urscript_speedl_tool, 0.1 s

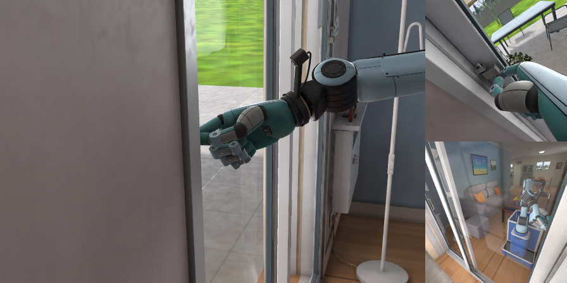R -1 289 788, -46 40 -79, -83 13 55, 0, tips 39 93 113, 31 132 144, 6 48 76, -12 44 70, -26 45 65. Camera 1488, -1 31 95, 100 3 0

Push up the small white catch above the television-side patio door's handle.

speedl(in_tool([0.000, 0.000, 0.000, 0.00, 0.00, 0.00]), a=5)
rq_move(255)
set_thumb([0.000, 0.000, 0.000])
set_index([0.000, 0.000, 0.000])
set_middle([0.000, 0.000, 0.000])
set_ring([0.000, 0.000, 0.000])
set_little([0.000, 0.000, 0.000])
